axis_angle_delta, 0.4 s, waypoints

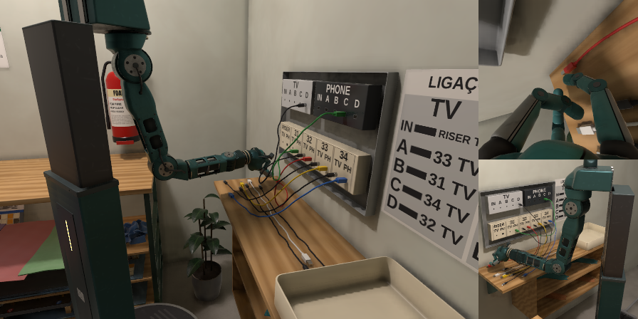R 608 -184 63, 77 -20 -60, -55 25 -80, 27, tips 0 30 107, 16 9 152, -16 9 152. Base. Camera -421 -826 493, 75 60 -30, 63 -78 1

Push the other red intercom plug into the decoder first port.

position: 3.8 -3.0 -1.6; rotation: 0.01 0.47 -0.88 21.0; gripper: 2.8; thumb: 0.0 0.0 -0.1; index: 0.0 0.0 0.0; middle: 0.0 0.0 0.0
base: 0.0 0.0 0.0
